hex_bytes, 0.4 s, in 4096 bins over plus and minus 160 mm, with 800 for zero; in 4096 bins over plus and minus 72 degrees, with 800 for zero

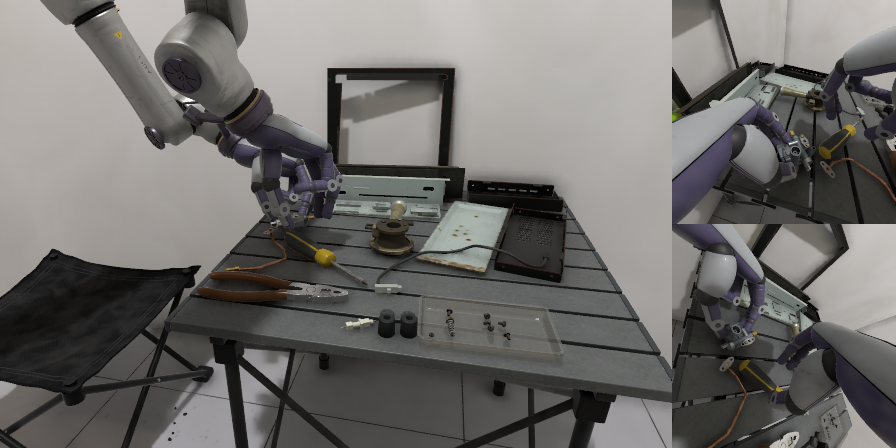R -46 253 607, 16 97 -18, 75 0 66, 44, tips 16 22 137, 25 81 138, 5 82 137, -11 31 88. L -82 297 710, 19 78 -60, -95 0 -30, 30, tips 17 -29 136, 24 -73 137, 6 -79 137, -11 -28 70. Camera 320, 0 40 91, 100 1 0

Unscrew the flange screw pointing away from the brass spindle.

81E82C91F8077FF81895C800800800800800800800800800800800800800800800800800800DAF8007F47F4800800800800800800800800800
